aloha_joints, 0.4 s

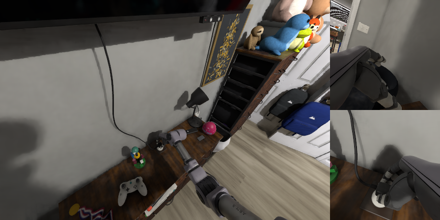R joints 27 6 68 33 -62 -7, 624 -221 929, -6 40 -91, 99 13 -1, 24, tips 14 26 124, 22 64 125, 5 65 125, -12 43 56, -28 40 51. L joints -48 6 138 103 55 -36, 281 369 1049, 88 25 -40, 12 -94 -32, 96, tips 15 12 123, 26 -105 124, 5 -106 125, -16 -106 122, -40 -102 103. Torso joints 601. Base. Head -30 44. Camera 231 -41 1718, 62 -36 -69, -50 -87 0
[-0.836, 0.103, 2.415, 1.797, 0.960, -0.624, 1.00, 0.015, 0.012, 0.123, 0.026, -0.105, 0.124, 0.005, -0.106, 0.125, -0.016, -0.106, 0.122, -0.040, -0.102, 0.103, 0.471, 0.098, 1.193, 0.578, -1.088, -0.122, 0.25, 0.014, 0.026, 0.124, 0.022, 0.064, 0.125, 0.005, 0.065, 0.125, -0.012, 0.043, 0.056, -0.028, 0.040, 0.051, 0.601, 0.000, 0.000, 0.000, -0.525, 0.768]

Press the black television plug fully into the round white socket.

[-0.836, 0.103, 2.415, 1.797, 0.960, -0.624, 1.00, 0.015, 0.012, 0.123, 0.026, -0.105, 0.124, 0.005, -0.106, 0.125, -0.016, -0.106, 0.122, -0.040, -0.102, 0.103, 0.470, 0.102, 1.187, 0.597, -1.080, -0.122, 0.09, 0.020, 0.066, 0.106, 0.020, 0.043, 0.117, 0.005, 0.046, 0.116, -0.012, 0.043, 0.056, -0.027, 0.040, 0.051, 0.601, 0.000, 0.000, 0.000, -0.524, 0.768]
